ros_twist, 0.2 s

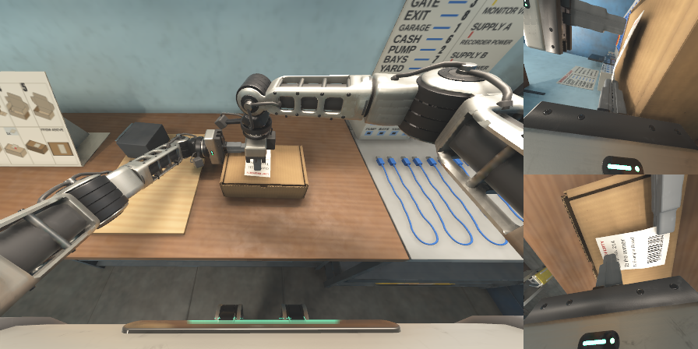R 450 11 109, 0 0 -100, 100 -3 0, 0. L 536 47 98, -1 -100 0, 0 0 -100, 0. Base. Head 0 52. Camera 115 0 495, 62 0 -79, 0 -100 0

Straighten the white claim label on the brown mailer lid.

right_twist: {linear: {x: 0.002, y: 0.001, z: -0.065}, angular: {x: 0.00, y: 0.00, z: 0.00}}
right_gripper: {position: 0.000}
left_twist: {linear: {x: 0.000, y: 0.000, z: 0.000}, angular: {x: 0.00, y: 0.00, z: 0.00}}
left_gripper: {position: 0.000}
cmd_vel: {linear: {x: 0.000, y: 0.000}, angular: {z: 0.00}}
head: {pan: 0.00, tilt: 0.00}
